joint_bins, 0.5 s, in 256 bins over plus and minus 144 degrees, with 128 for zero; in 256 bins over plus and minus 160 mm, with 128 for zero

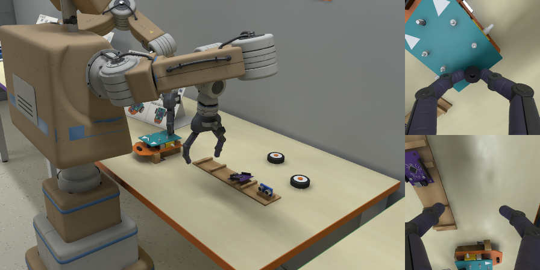R joints 111 46 -108 135 -70 5 9, 298 -237 105, 2 14 -99, -98 17 0, 80, tips 0 -49 146, 0 48 147. L joints 115 -7 -123 90 -54 22 57, 375 46 81, 0 0 -100, 66 75 0, 19, tips 0 18 145, 0 -18 146. Torso joints 423. Base. Camera -373 -1062 613, 58 72 -38, 78 -63 1

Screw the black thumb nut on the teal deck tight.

128 128 128 128 128 128 128 162 128 128 128 128 128 128 130 127 126 129 131 129 76 9 128 128 128 128 128 128 127 128 128 128
